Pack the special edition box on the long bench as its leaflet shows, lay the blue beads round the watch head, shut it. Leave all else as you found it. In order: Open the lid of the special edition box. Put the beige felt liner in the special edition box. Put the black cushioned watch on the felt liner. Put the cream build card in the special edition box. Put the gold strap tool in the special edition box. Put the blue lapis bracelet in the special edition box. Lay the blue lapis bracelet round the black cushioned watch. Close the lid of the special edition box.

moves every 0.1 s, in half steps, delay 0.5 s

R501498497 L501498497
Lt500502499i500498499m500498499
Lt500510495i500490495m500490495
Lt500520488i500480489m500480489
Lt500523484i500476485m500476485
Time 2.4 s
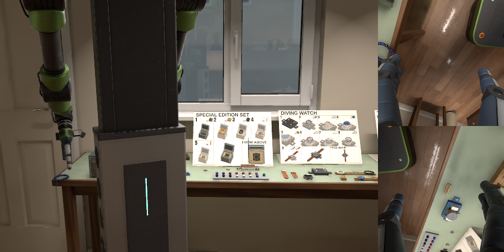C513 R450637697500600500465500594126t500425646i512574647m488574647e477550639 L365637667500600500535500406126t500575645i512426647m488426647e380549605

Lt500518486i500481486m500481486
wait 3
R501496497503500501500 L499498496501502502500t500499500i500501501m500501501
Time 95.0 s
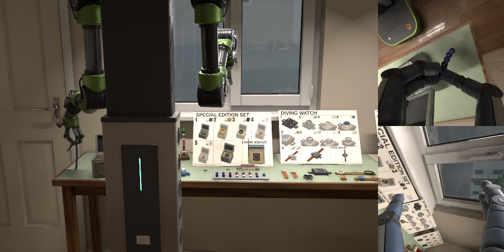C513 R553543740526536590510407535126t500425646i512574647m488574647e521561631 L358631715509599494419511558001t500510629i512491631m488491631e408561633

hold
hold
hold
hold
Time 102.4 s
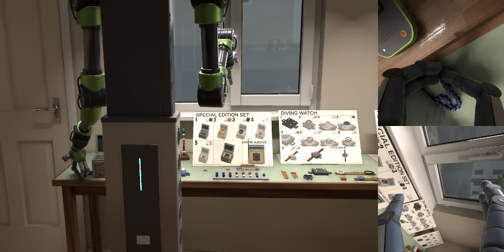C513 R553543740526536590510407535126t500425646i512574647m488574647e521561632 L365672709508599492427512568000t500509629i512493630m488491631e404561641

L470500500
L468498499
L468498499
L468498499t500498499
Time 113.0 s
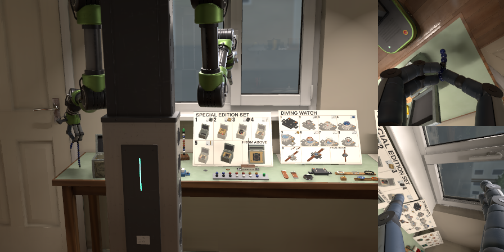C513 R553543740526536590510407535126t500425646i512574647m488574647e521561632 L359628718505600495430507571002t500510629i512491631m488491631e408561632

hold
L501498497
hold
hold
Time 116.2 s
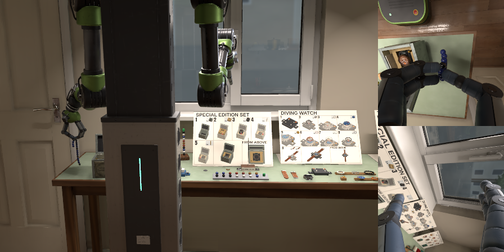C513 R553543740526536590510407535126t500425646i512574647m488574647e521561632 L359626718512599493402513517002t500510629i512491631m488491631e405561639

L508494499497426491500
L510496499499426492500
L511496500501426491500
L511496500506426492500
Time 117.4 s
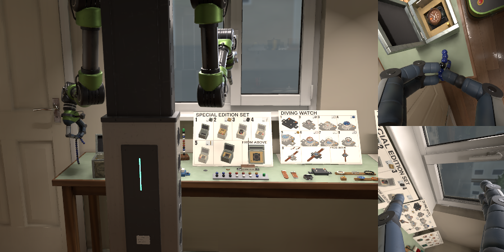C513 R552543740526536590510407535126t500425646i512574647m488574647e521561631 L364624720523595520459528413002t500510629i512491630m488491631e399559649

L532468499514428486500t500498499i500501500m500501500
L539462501509428484500t500498499m500501500
L495506498497514503500t500496501i500503501m500503501
L482518496t500499501i500501501m500500501
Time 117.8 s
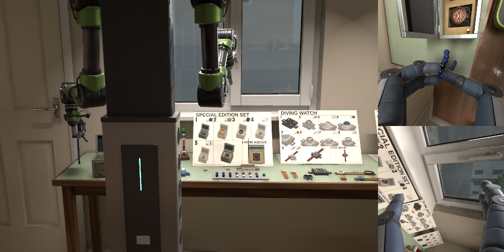C513 R552543740526536590510407535126t500425646i512574647m488574647e521561631 L367622720514591539499539408002t500510629i512491630m488491631e402561642

Lt500499500i500501500m500501500
Lt500498498i500502499m500502499
Lt500498499m500503499
L500502494500498500500i500501500m500501500
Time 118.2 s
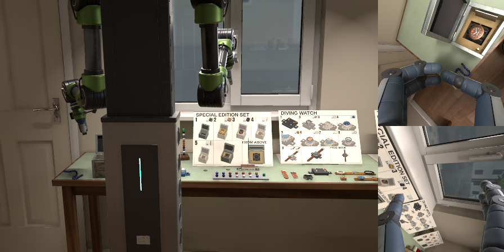C513 R553543740526536590510407535126t500425646i512574647m488574647e521561632 L372617721502587549537544418000t500508628i512492629m488493630e407561634

L498514484494486500500t500507501i500493501m500493501
L496530472487470500500t500517502i500487501m500484501
L492550454478450499500t500522501i500482500m500482500
L489564440474436499500t500517500i500483500m500483500
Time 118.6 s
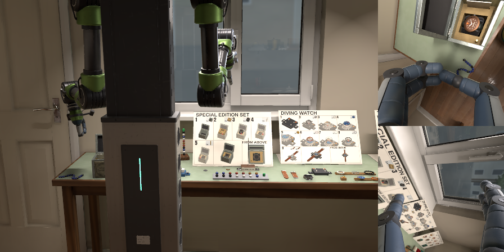C513 R552543740526536590510407535126t500425646i512574647m488574647e521561632 L369620721508589545518543412000t500506628i512494630m488495630e405561637

L487570433471426495500m500489500
L488570430468420492500
L485566429466420489500
L484558431469424485500
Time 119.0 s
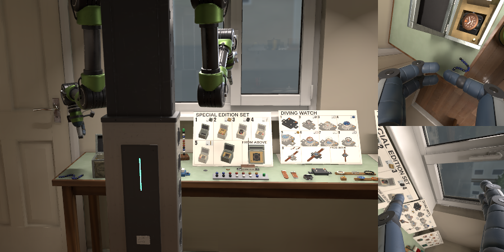C513 R553543740526536590510407535126t500425646i512574647m488574647e521561631 L368622719505590543524540412005t500512629i512489630m488489631e405561637

L483548440473434484500
L485538452479444484500
L490528465485460488500
L492518477491474493500
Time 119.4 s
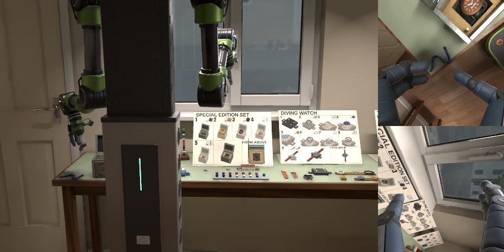C513 R553543740526536590510407535126t500425646i512574647m488574647e521561632 L366633708493596527558526423038t500529629i512473630m488473631e406561635

L497510486494486496500
hold
hold
hold
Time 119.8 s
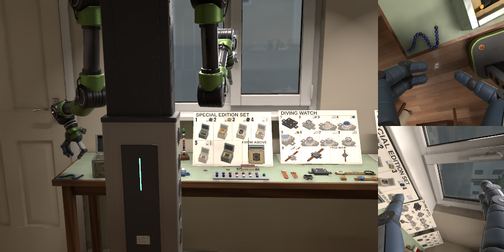C513 R552543740526536590510407535126t500425646i512574647m488574647e521561632 L363643697495600507588508453039t500529629i512472630m488472631e403561638

hold
B498505495
B494515484
B490528470
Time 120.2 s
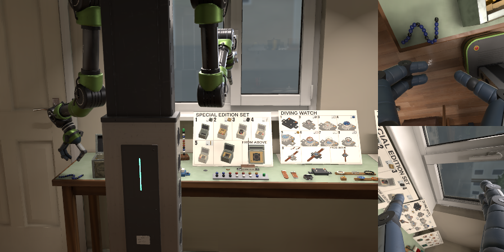C513 R552543740526536590510407535126t500425646i512574647m488574647e521561632 L362645695497600503592504460039t500529629i512472630m488472631e401561639

B486541457
B482550447
B480556442
B481557441
B482555443
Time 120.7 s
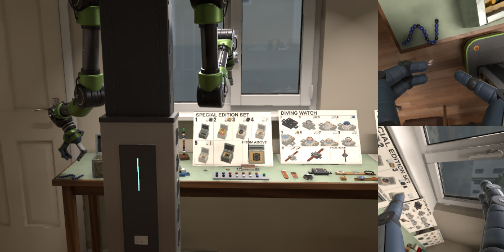C513 R554543737528536589511407534126t500425646i512574647m488574647e519561629 L362645697497600503591504458039t500529629i512472630m488472631e399561640

B484548449
B487538458
B491526471
B495513485
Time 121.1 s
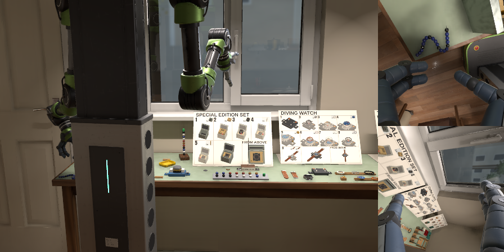C513 R550543717541536584516407532126t500425646i512574647m488574647e501561616 L355645705498600504584504445039t500529629i512472630m488472631e384561644

hold
hold
hold
hold
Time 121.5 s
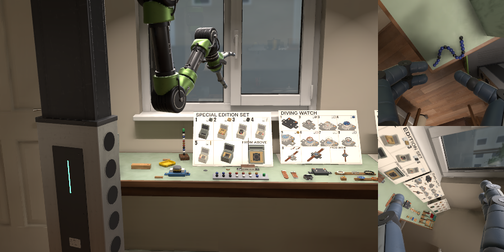C513 R543542698553536577520407529126t500425646i512574647m488574647e480561605 L349645716499600504574503433039t500529629i512472630m488472631e369561651

hold
hold
hold
hold
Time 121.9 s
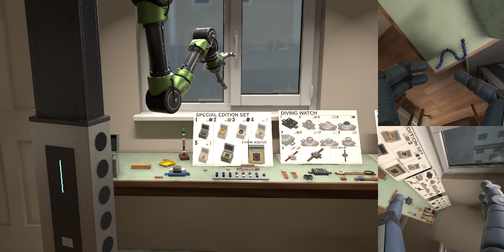C513 R543543694555536575522407529126t500425646i512574647m488574647e477561604 L349645718499600504572504431039t500529629i512472630m488472631e367561652

hold
hold
hold
hold
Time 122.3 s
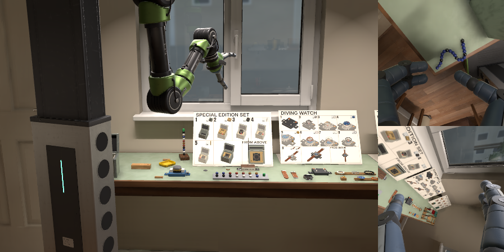C513 R543543695555536575521407529126t500425646i512574647m488574647e477561604 L349645718499600504572504431039t500529629i512472630m488472631e367561652

L497518497500504500500t500499500i500501500m500502500
L496538495501508502500t500495500i500505500m500505500
L495558491501512504500m500505500
L497568491501514504500t500495500i500505500m500505500
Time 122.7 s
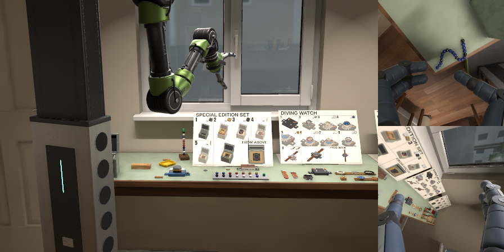C513 R543543695555536575522407529126t500425646i512574647m488574647e477561604 L349645718499600504572504431039t500529629i512472630m488472631e367561652

L496574489503514503500t500495500i500505500m500505500
L497574491503514503500t500495500i500505500m500505500
L495566493503512503500t500498499i500501499m500502499
L496554495501510504500t500498500i500502500m500502500
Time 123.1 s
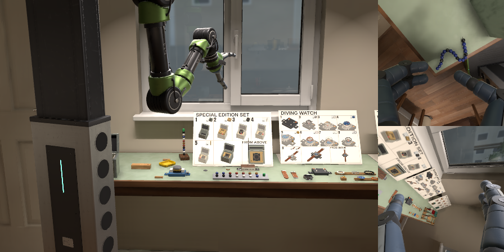C513 R543543695555536575522407529126t500425646i512574647m488574647e477561604 L349648718499600504571504430037t500528629i512474630m488474631e366561653

L497544499t500498500m500502500
L497536499t500499501m500501501
L499528498
L499522496m500499500
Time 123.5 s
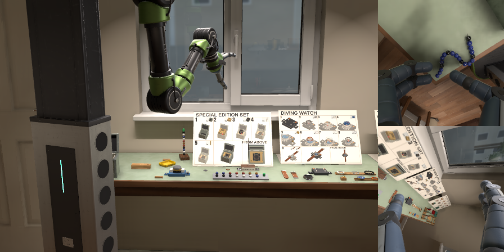C513 R543543695555536575522407529126t500425646i512574647m488574647e477561604 L348660717497600505565506424024t500521629i512480630m488480631e365560657

L499514498
hold
hold
Lt500497500i500504500m500504500
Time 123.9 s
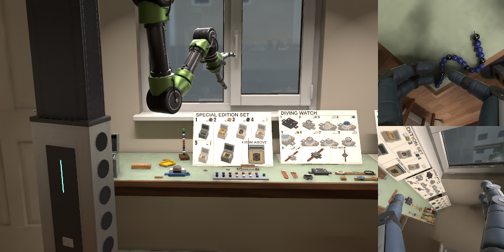C513 R543543695555536575522407529126t500425646i512574647m488574647e477561604 L348668717496600506562507422020t500519629i512481630m488482631e363559663

Lt500498499i500501500m500502499
Lt500497500i500503500m500503500
Lt500498499i500501500
Lt500496498i500502499m500502499
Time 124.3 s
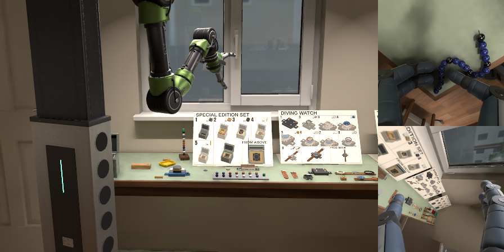C513 R543543695555536575522407529126t500425646i512574647m488574647e477561604 L348672716496600506562507422020t500519630i512482630m488481631e362558666

Lt500499500i500501500m500501500
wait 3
Lt500501500
hold
L499500498
hold
L499500498
hold
L501500497t500495500i500505500m500505500
hold
Lm500505500
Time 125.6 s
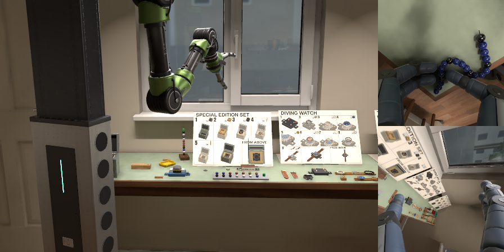C513 R543543695555536575522407529126t500425646i512574647m488574647e477561604 L347672716496600506562507422013t500516629i512485630m488485631e362558666

Lt500495500i500505500m500505500
L499500498t500498500i500505500m500505500
Lt500500499i500500499m500500499
Lt500498498i500501498m500501498
Lt500496497i500502498m500502498
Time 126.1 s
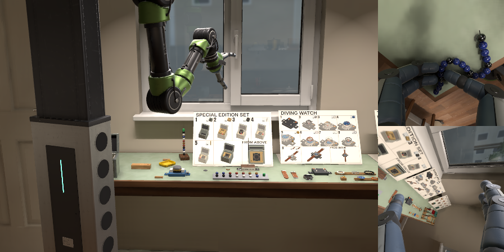C513 R543543695555536575522407529126t500425646i512574647m488574647e477561604 L348672716496600506562507422006t500512629i512489630m488489631e362558666

Lt500495497i500504498
Lt500498499i500503499m500502499
hold
hold
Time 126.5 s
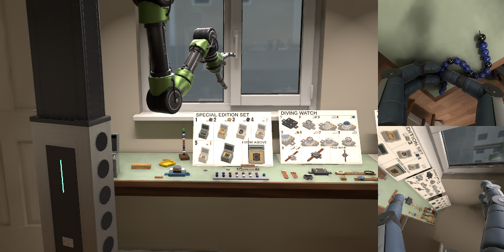C513 R543543695555536575522407529126t500425646i512574647m488574647e477561604 L348672716496600506562507422003t500511629i512491631m488491631e361558666

hold
L499494498
L499490498
L501482497502502499500
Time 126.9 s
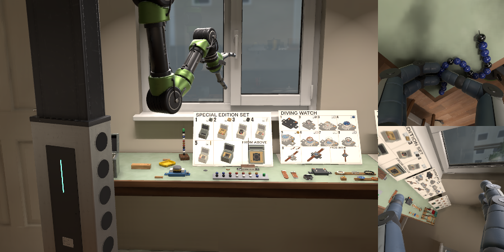C513 R543543695555536575522407529126t500425646i512574647m488574647e477561604 L347672716496600506562507422001t500509628i512490630m488491630e361558667

L502474499503504501500
L505462502503506501500
L508450506503510503500
L512438509505514502500
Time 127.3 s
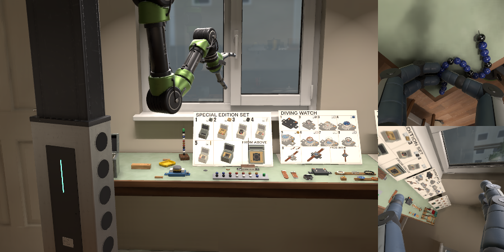C513 R543543695555536575522407529126t500425646i512574647m488574647e477561604 L347672716496600506562507422001t500510628i512491630m488491630e361558666

L515430512507520502500
L517422513508524504500t500498500i500504498
L522416514508530506500t500497499i500504497m500503499
L522412514512536509500
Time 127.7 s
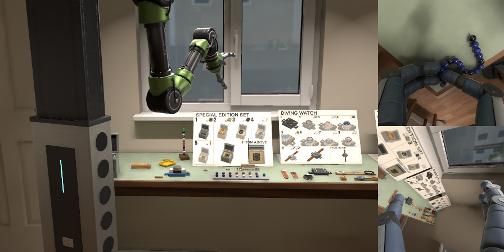C513 R543543695555536575522407529126t500425646i512574647m488574647e477561604 L348668717495600507560508421001t500510628i512491630m488491630e363559662

L523412511514542510500
L524412507517546513500t500496498i500505497m500503498
L525412504518552515500
L526412501519556517500
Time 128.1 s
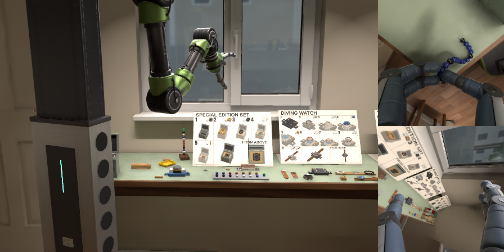C513 R543543695555536575522407529126t500425646i512574647m488574647e477561604 L350657719495599511552512415001t500510628i512491630m488491630e367560654

L525412500519560519500
L525412498519562517500
L526414495519562517500
L534418494517562513500
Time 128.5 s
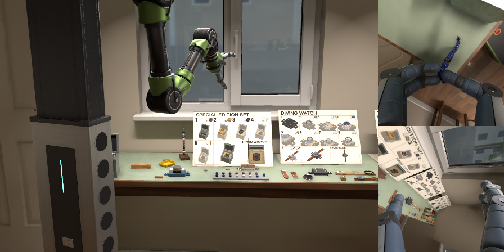C513 R543543695555536575522407529126t500425646i512574647m488574647e477561604 L354641721492597521527523406001t500509628i512491630m488492630e370561645

L542424494517560511500
L555434493513556508500t500497499m500502499
L565446492513550506500t500498499
L579462489510544505500t500499500i500504497
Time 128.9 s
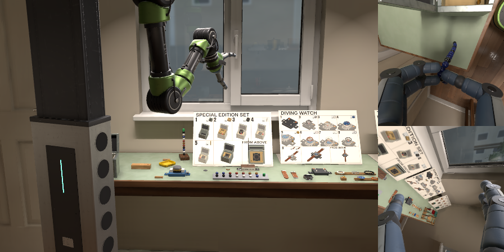C513 R543543695555536575522407529126t500425646i512574647m488574647e477561604 L358626722493594534492534406001t500509628i512491630m488492630e371561635

L589474488510538503500
L595486488507530502500
L597492487506526500500
L594496490504522501500t500496498i500502500m500502499
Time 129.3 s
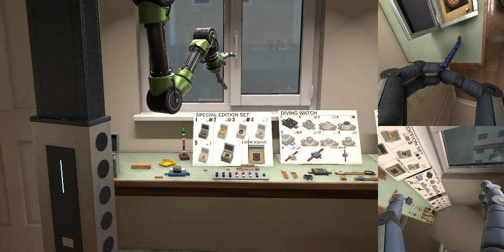C513 R543543694555536575522407529126t500425646i512574647m488574647e477561604 L366614721500590544459540418001t500509628i512491630m488492630e370560626

L584500492504518499500t500496498i500501501m500502499
L481500500500496500500i500501501m500502499
Lt500497499i500502500m500502500
hold
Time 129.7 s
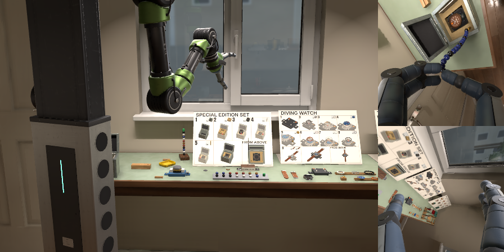C513 R543543695555536575522407529126t500425646i512574647m488574647e477561604 L379610720507588547443543429000t500509629i512493629m488493630e366559622

Li500502500m500502500
Lt500498499m500503499
L499502498497496499500i500501500m500501499
L501512496494488496500t500509504i500491504m500491504
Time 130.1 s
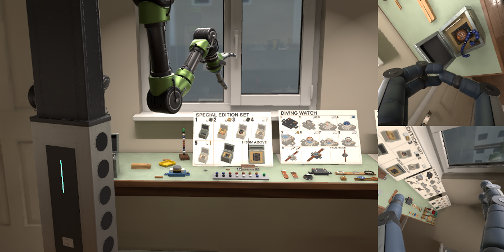C513 R543543695555536575522407529126t500425646i512574647m488574647e477561604 L391610719511587548437544436000t500506627i512495629m488495629e363559624

L504524492491476493500t500523509i500481508m500478508
L505542485485460488500t500530509i500473509m500472509
L507554483481448483500t500526506i500474506m500474506
L508562480479440478500t500515502m500484502
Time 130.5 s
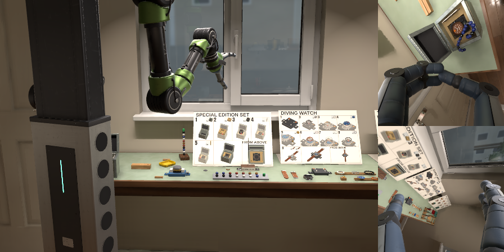C513 R543543694555536575522407529126t500425646i512574647m488574647e477561604 L385610719509587548440543433000t500505627i512496629m488496629e364559622

L509562482481440475500
L507554483484446478500
L506544487489456481500
L505530490493470486500
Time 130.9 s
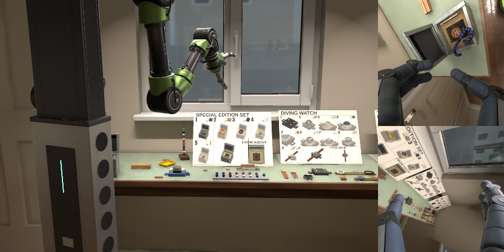C513 R543543695555536575522407529126t500425646i512574647m488574647e477561604 L386614718506590544453541422037t500529636i512475638m488474638e365559624

L504520492496480489500
hold
hold
hold
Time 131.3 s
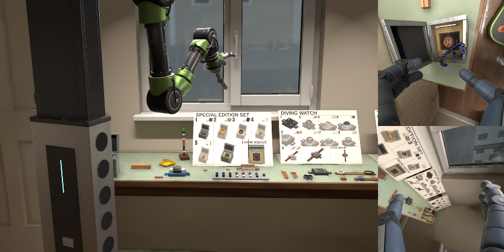C513 R543543695555536575522407529126t500425646i512574647m488574647e477561604 L387624715504593536487536408059t500539637i512463639m488462639e367560627

hold
Lt500503502i500497502m500497502
Lt500513507i500487506m500491505
Lt500525509i500475508m500475508
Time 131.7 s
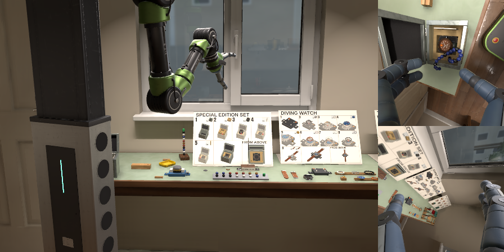C513 R543543695555536575522407529126t500425646i512574647m488574647e477561604 L388628714506594534500534406059t500539637i512462639m488462639e368560627

Lt500527506i500470505m500469506
Lt500522502i500481502m500479503
Lt500512499i500489500m500489500
Lt500506499m500496500
hold
Lt500499500i500501500m500501500
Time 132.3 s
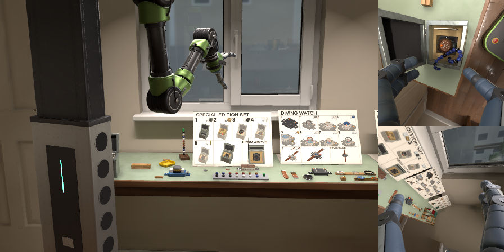C513 R543543695555536575522407529126t500425646i512574647m488574647e477561604 L388628714506594534500534406085t500552644i512449645m488451644e368560627

L504500499498490501500t500489500i500510500m500510500
L508502497496476501500t500488500i500511500m500511500
L516504498494456500500t500489499i500510499m500510499
L525504498491436499500t500489499i500510499m500510499
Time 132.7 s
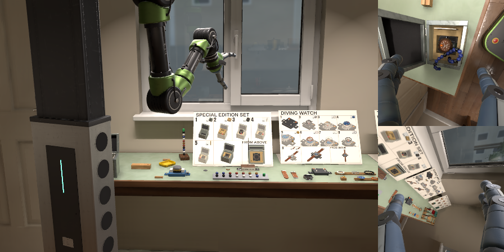C513 R543543695555536575522407529126t500425646i512574647m488574647e477561604 L388628714506594534500534406126t500575645i512426647m488427647e368560627

L531506498489422498500t500488500i500511500m500511500
L533508497486414496500t500487500i500512500m500512500
L534508499485412493500t500487500i500512500m500512500
L531508498487410492500t500488500i500511500m500511500
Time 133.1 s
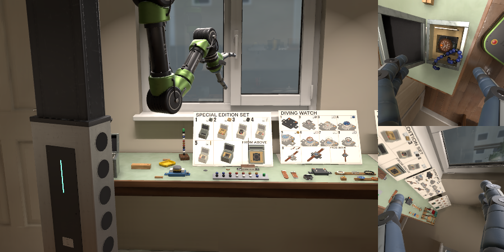C513 R543543695555536575522407529126t500425646i512574647m488574647e477561604 L389628714503594533507533406110t500564646i512437647m488437647e368560628

L531508498488410489500t500488500i500512500m500512500
L534508499490410489500t500488500i500512500m500512500
L534506499491410486500t500488500i500512500m500512500
L534506499493410486500t500488500i500512500m500512500
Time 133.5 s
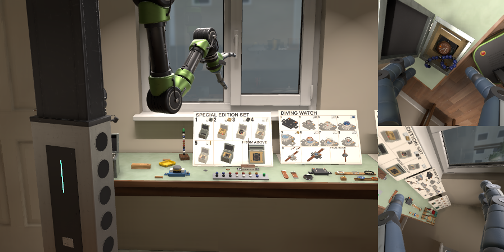C513 R543543695555536575522407529126t500425646i512574647m488574647e477561604 L393629714490596526547527416083t500550645i512450647m488450647e368561631

L533506497495410485500t500495500i500512500m500511500
L533506497497410484500t500495500i500505500m500505500
L530508496498410484500t500499500i500501500m500501500
L528508496501412485500t500495499i500502499m500502499
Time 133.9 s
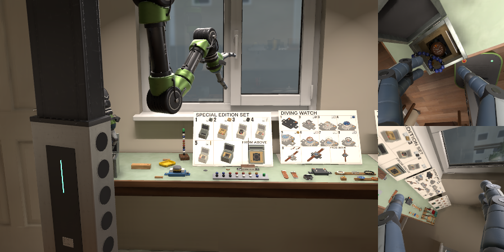C513 R543543695555536575522407529126t500425646i512574647m488574647e477561604 L399631714485598512584519449054t500535645i512464647m488464647e368561634

L526508495502420487500t500499500i500501500m500501500
L524506496502430489500t500497499i500504499m500503499
L518504496503446490500t500500501i500500501m500500501
L512502498504462492500t500498500i500501500m500501500
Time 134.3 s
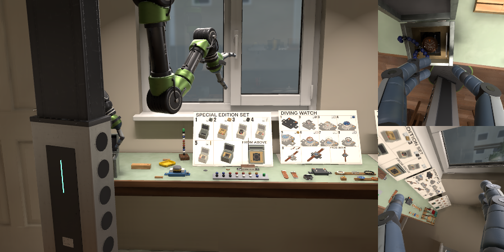C513 R543543695555536575522407529126t500425646i512574647m488574647e477561604 L404632714490599502599510498034t500526645i512475647m488474647e367561632

L506502498502478495500t500500501
hold
Lt500501500m500501500
hold
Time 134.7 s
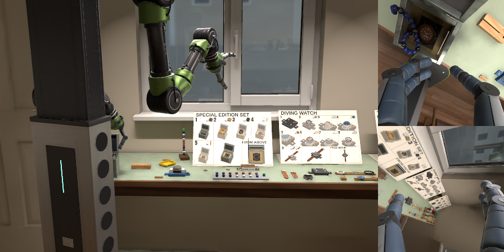C513 R543543694555536575522407529126t500425646i512574647m488574647e477561604 L408634713496600499592504538031t500524645i512476646m488476646e365560627

hold
hold
B500500507
B500500523
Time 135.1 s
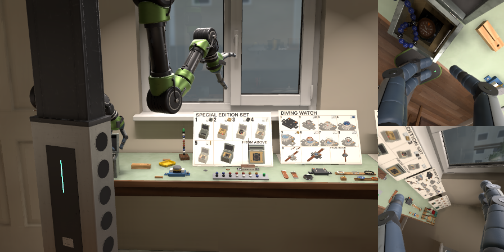C513 R543543695555536575522407529126t500425646i512574647m488574647e477561604 L410634713500600500584501554030t500524646i512477646m488476646e364560625

B501500540
B501500552
B501500556
B500500550
B500500536
B500500517
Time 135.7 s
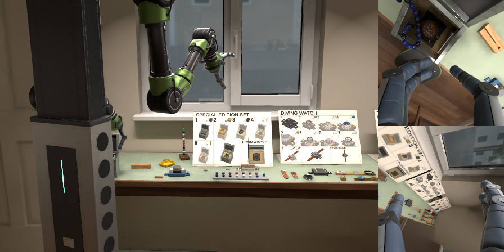C513 R541543698553536577521407529126t500425646i512574647m488574647e477561606 L407634713499600500583501556030t500524645i512477646m488477646e363560624

hold
hold
hold
hold
